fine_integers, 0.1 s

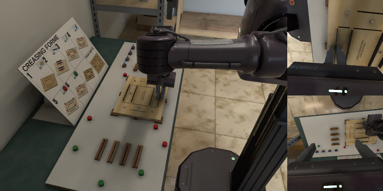R 393 -209 339, 0 0 -100, 0 100 0, 110. L 391 -2 47, 0 0 -100, 100 0 0, 8. Base. Camera 295 738 733, 16 -72 -68, -98 -22 0
39319,-20860,33869,0,-31401,-9,11000,39101,-171,4663,-22214,-22197,-49,826,0,0,0

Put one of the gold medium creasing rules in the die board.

39302,-20866,33812,-2,-31408,9,11000,39071,205,6300,-22221,-22206,-49,3228,-4,-10,2
